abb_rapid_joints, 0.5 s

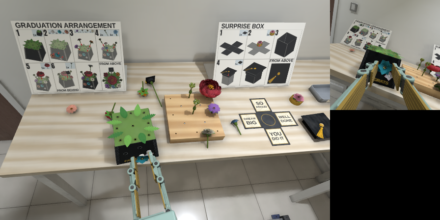R joints 50 85 61 76 92 23, 846 -461 92, 60 79 -10, 79 -58 17, 44. Torso joints 244. Base. Camera 693 -628 671, 50 34 -80, 63 -78 6
MoveAbsJ [50.0,84.5,61.5,76.3,92.3,23.2], vmax, fine, tool0;
g_MoveTo 43.9;
Set_torso [244.3];
Set_base [0.0,0.0,0.0];

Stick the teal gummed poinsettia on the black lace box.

MoveAbsJ [48.7,84.0,63.1,77.3,91.2,22.2], vmax, fine, tool0;
g_MoveTo 33.5;
